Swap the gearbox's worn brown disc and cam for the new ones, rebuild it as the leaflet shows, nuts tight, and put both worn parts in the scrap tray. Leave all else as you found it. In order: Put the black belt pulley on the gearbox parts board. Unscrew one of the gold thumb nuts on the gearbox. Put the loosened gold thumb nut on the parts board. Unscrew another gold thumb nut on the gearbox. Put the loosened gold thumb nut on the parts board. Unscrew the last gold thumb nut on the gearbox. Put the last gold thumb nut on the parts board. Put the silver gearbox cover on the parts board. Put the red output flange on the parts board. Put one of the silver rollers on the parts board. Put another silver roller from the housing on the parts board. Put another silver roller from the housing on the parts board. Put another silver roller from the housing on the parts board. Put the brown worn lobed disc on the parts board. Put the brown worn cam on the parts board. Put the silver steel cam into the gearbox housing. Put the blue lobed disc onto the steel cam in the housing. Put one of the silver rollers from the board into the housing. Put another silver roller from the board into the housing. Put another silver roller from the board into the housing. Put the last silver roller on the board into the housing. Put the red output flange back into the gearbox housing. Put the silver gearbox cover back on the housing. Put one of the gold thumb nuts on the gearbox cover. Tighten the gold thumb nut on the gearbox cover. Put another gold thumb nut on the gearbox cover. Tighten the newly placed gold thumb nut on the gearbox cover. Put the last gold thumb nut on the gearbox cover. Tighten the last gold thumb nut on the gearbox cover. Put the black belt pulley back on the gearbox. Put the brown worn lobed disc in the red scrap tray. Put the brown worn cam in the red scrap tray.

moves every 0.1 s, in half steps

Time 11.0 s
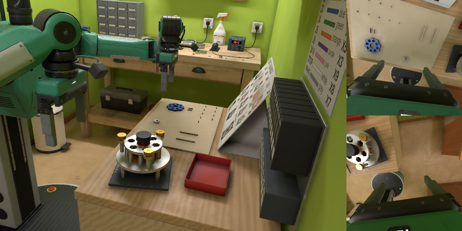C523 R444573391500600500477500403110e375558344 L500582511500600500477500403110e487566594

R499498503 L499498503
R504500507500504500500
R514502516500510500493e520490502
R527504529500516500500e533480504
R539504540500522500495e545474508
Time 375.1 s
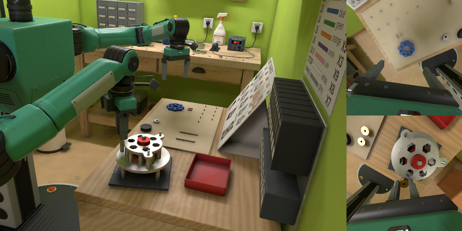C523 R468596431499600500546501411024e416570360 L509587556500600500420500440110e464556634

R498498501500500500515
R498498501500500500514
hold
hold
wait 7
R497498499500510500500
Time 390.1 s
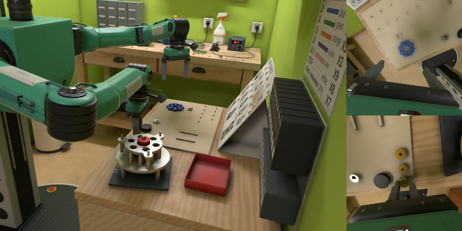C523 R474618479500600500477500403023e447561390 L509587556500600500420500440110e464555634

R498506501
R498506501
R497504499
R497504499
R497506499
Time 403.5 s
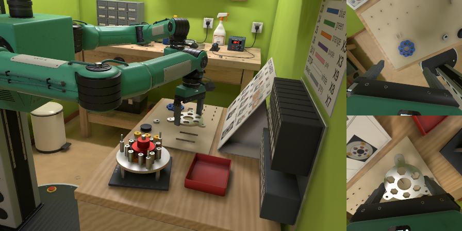C523 R520606481500600500429500429107e457553411 L509587556499600500420500440110e464554634

R498558501
R497542499
R497526499
R497512499
hold
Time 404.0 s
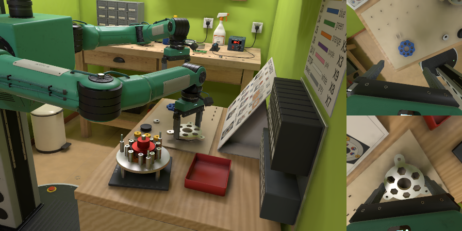C523 R520617481500600500430500429107e457559411 L509587556500600500420500440110e464554634

hold
hold
hold
hold
R497496497
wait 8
R499498498
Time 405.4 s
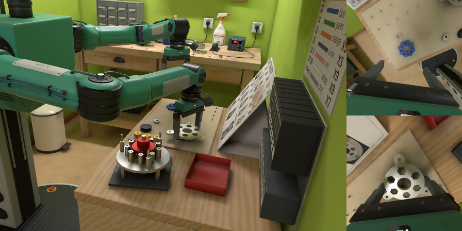C523 R520616481500600500430500429107e457559411 L509587556499600500420500440110e464554634

R499500498
R497504499
R496504499
R497504499
R497504499
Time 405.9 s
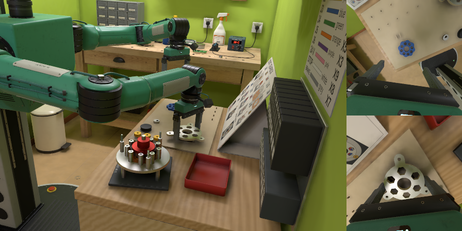C523 R520618481500600500430500429107e457560411 L509587556499600500420500440110e464554634

R497504499
R497504499
R497504499
R497504499
R497504499
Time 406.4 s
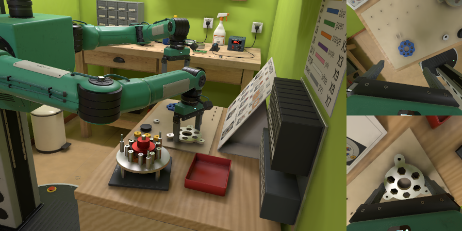C523 R520620481500600500430500429107e457561411 L509587556499600500420500440110e464554634

R497504499
R497504499
R497498499
hold
hold
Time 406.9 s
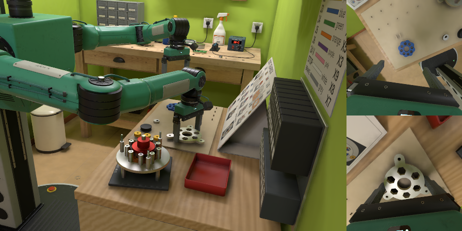C523 R520620481500600500430500429107e457561411 L509587556500600500420500440110e464554634

hold
hold
hold
R497498499500500500514
hold
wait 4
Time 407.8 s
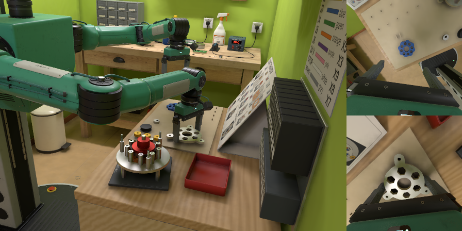C523 R520620481500600500430500429110e457561411 L509587556500600500420500440110e464554634

R497480499
R497462499
R497440499
R497426497500500500495
R489422485500504500500
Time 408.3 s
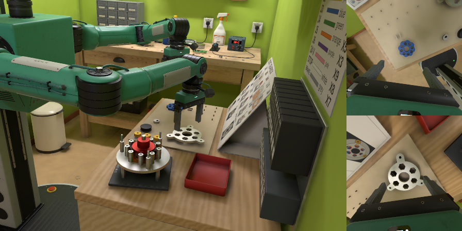C523 R520607480500600500429500429105e457555411 L509587556499600500420500440110e464554634

R479428469500510500494
R470440455500514500500
R467446446500516500494
R464450442500518500500
R462450443500518500494
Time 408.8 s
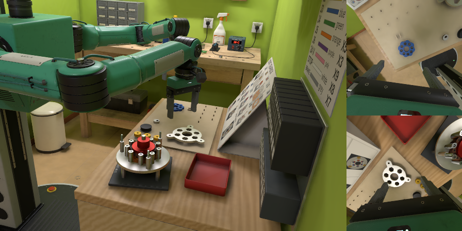C523 R513593469501600500421501438093e452547399 L509587556499600500420500440110e464554634

R461454441500518500500
R461458439501518502494
R458470436499518503500
R454484433498516501494
R450492432500516500500
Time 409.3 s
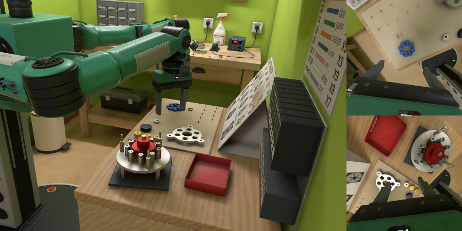C523 R501584451501600500412500453075e442544383 L509587556499600500420500440110e464554634

R450496432500518500494
R450498432501518502500
R450500432501518502494
R450500432500518500500
R451502436500516500494
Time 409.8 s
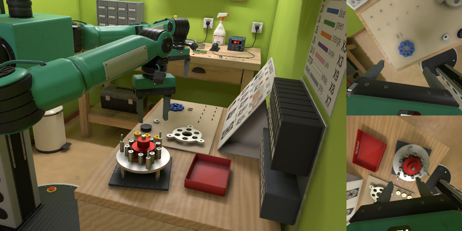C523 R488584434501600500405501468057e427545368 L509587556499600500420500440110e464554634

R459512448500512500500
R471522463501510502495
R485526482
R496522493
R498512501
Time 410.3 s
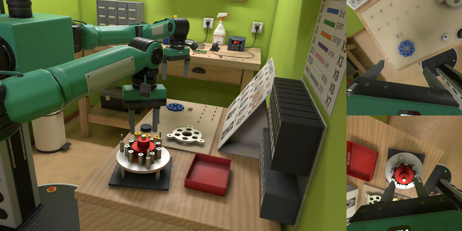C523 R484590427500600500403500474052e419549361 L509587556499600500420500440110e464554634

hold
hold
hold
hold
hold
R498500501
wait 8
R498504501499500498503
